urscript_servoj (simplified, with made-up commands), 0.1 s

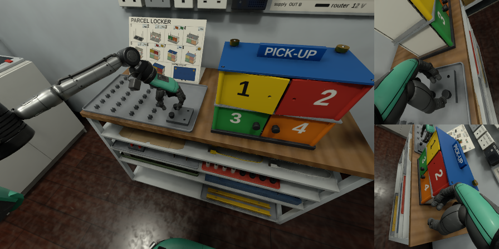R joints 133 85 -106 92 123 -84 -49, 452 -400 283, 0 0 -100, 50 87 1, 25, tips 15 27 125, 24 67 126, 6 67 125, -10 41 66, -21 39 60. L joints 68 54 -59 88 95 -66 -42, 557 214 88, 2 2 -100, -40 92 1, 38, tips 15 -20 124, 24 -72 125, 7 -74 125, -10 -40 66, -22 -39 59. Torso joints 230. Base. Head 15 40. Camera 142 23 480, 64 20 -74, 26 -96 -4
right: servoj([2.3241, 1.4817, -1.8573, 1.6078, 2.1414, -1.4710, -0.8585])
right: rq_move(189)
right: set_thumb([0.015, 0.027, 0.125])
right: set_index([0.024, 0.067, 0.126])
right: set_middle([0.006, 0.067, 0.125])
right: set_ring([-0.010, 0.041, 0.066])
right: set_little([-0.021, 0.039, 0.060])
left: servoj([1.1864, 0.9483, -1.0316, 1.5421, 1.6569, -1.1453, -0.7357])
left: rq_move(155)
left: set_thumb([0.015, -0.020, 0.124])
left: set_index([0.024, -0.072, 0.125])
left: set_middle([0.007, -0.074, 0.125])
left: set_ring([-0.010, -0.040, 0.066])
left: set_little([-0.022, -0.039, 0.059])
set_torso([0.230])
set_base([0.000, 0.000, 0.0000])
set_head([0.2688, 0.6982])

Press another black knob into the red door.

right: rq_move(190)
right: set_thumb([0.015, 0.028, 0.124])
right: set_middle([0.006, 0.067, 0.126])
left: servoj([1.1639, 0.9218, -1.0282, 1.4719, 1.6739, -1.1301, -0.7650])
left: rq_move(154)
left: set_ring([-0.010, -0.040, 0.065])
left: set_little([-0.021, -0.039, 0.059])
